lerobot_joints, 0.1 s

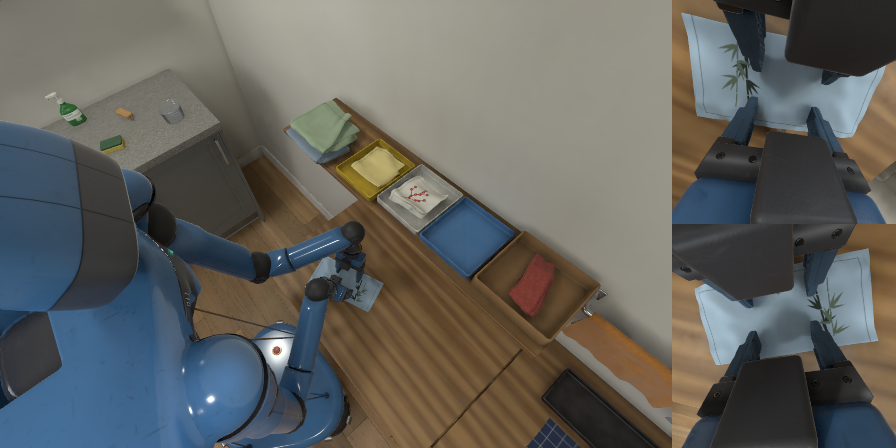R joints -37 -8 113 -7 -80 15, 415 4 23, 41 16 -90, 36 -93 0, 72. L joints -21 19 82 9 -111 -134, 476 26 22, -21 -7 -98, -37 93 1, 72. Torso joints 658. Base. Camera 205 -392 1138, 28 47 -84, 78 -62 -9
{"right_j1.pos": -37.0, "right_j2.pos": -7.6, "right_j3.pos": 112.6, "right_j4.pos": -6.9, "right_j5.pos": -79.7, "right_j6.pos": 15.4, "right_grip.pos": 77, "left_j1.pos": -21.3, "left_j2.pos": 19.4, "left_j3.pos": 82.2, "left_j4.pos": 8.9, "left_j5.pos": -111.0, "left_j6.pos": -134.5, "left_grip.pos": 76, "t1.pos": 658.3, "forward.pos": 0.0, "left.pos": 0.0, "turn_left.pos": 0.0}

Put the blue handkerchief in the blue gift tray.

{"right_j1.pos": -37.0, "right_j2.pos": -7.7, "right_j3.pos": 111.3, "right_j4.pos": -6.9, "right_j5.pos": -78.4, "right_j6.pos": 15.5, "right_grip.pos": 77, "left_j1.pos": -21.3, "left_j2.pos": 19.4, "left_j3.pos": 80.9, "left_j4.pos": 8.8, "left_j5.pos": -109.7, "left_j6.pos": -134.7, "left_grip.pos": 76, "t1.pos": 658.3, "forward.pos": -0.2, "left.pos": 0.0, "turn_left.pos": 0.0}
